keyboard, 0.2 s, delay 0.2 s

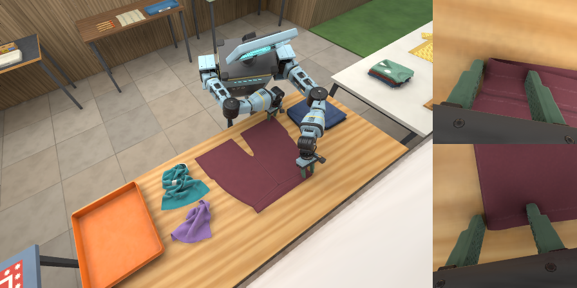R 301 1058 936, 0 100 0, -81 0 -59, 50. L 434 1055 495, 20 90 -38, -88 0 -48, 50. Base. Camera 1874, -7 82 56, 100 8 0

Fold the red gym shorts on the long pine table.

R> f2 s1 L> d1 f1
